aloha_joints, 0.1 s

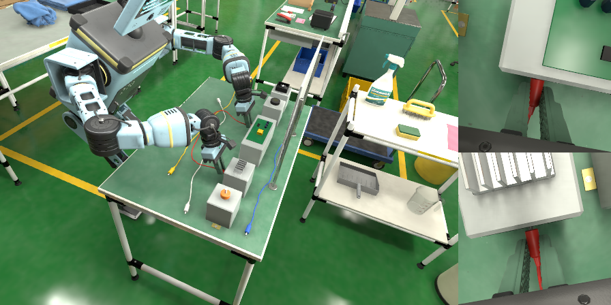R joints 124 44 -92 91 75 -76 51, 639 -254 60, 34 -1 -94, -2 -100 0, 13. L joints 123 16 -90 77 73 -80 60, 653 61 59, 33 -1 -94, -4 -100 0, 13. Torso joints 306. Base. Camera 837 -934 816, -18 70 -69, 93 34 10
[2.147, 0.281, -1.572, 1.337, 1.273, -1.392, 1.046, 0.11, 2.171, 0.760, -1.606, 1.593, 1.316, -1.326, 0.893, 0.11, 0.306, 0.000, 0.000, 0.000]

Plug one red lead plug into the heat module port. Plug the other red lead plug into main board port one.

[2.144, 0.267, -1.572, 1.300, 1.263, -1.378, 1.028, 0.00, 2.169, 0.747, -1.604, 1.562, 1.305, -1.316, 0.883, 0.00, 0.306, 0.000, 0.000, 0.000]
